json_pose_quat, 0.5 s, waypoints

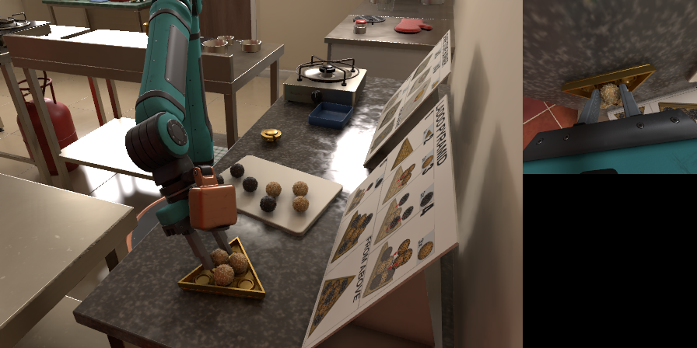R 622 -14 34, 45 32 -83, -58 82 0, 34. Camera 1147 -57 528, -82 20 -53, 25 97 -2
{"arm": {"position": [0.622, -0.014, 0.034], "rotation": [0.275, -0.291, 0.912, 0.087], "gripper": 0.034}}

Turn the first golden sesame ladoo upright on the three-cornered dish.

{"arm": {"position": [0.622, -0.014, 0.032], "rotation": [0.300, -0.285, 0.905, 0.095], "gripper": 0.031}}
